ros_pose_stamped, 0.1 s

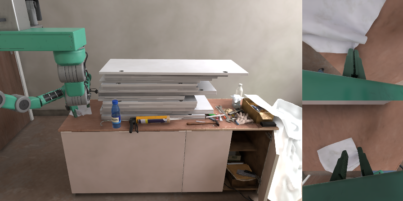R 571 -121 71, 0 0 -100, -97 -25 0, 28. L 524 -28 -4, 11 -13 -99, -75 -66 0, 1. Base. Camera -1048 -608 817, 92 -1 -39, -1 -100 0
right_pose: {position: {x: 0.5712, y: -0.1212, z: 0.0712}, orientation: {x: 0.792, y: -0.611, z: 0.001, w: 0.000}}
right_gripper: {position: 0.0280}
left_pose: {position: {x: 0.5243, y: -0.0281, z: -0.0040}, orientation: {x: 0.907, y: -0.413, z: 0.077, w: 0.036}}
left_gripper: {position: 0.0014}
base: {forward: 0.0000, left: 0.0000, turn_left: 0.000}

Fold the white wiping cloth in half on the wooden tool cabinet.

right_pose: {position: {x: 0.5712, y: -0.1202, z: 0.0642}, orientation: {x: 0.792, y: -0.611, z: 0.001, w: 0.000}}
left_pose: {position: {x: 0.5233, y: -0.0235, z: -0.0001}, orientation: {x: 0.872, y: -0.478, z: 0.093, w: 0.053}}
left_gripper: {position: 0.0000}
base: {forward: 0.0000, left: 0.0002, turn_left: 0.000}
